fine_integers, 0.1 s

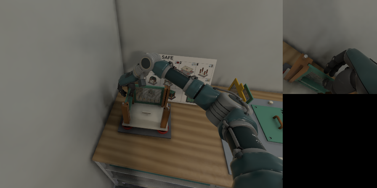R 597 24 209, 1 1 -100, 23 97 1, 12, tips 15 34 124, 24 60 126, 6 61 125, -10 41 65, -22 40 58. Base. Head -5 48. Camera 134 -9 718, 67 -5 -74, -8 -100 0
59721,2366,20851,3688,31160,184,1150,1494,3374,12449,2362,5995,12554,599,6054,12509,-996,4063,6462,-2180,3977,5768,0,0,0,-834,8358

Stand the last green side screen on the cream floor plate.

59756,2266,21796,3688,31159,183,1120,1501,3320,12447,2361,6002,12554,596,6064,12508,-1006,4059,6473,-2160,3981,5779,-1,-15,0,-837,8358
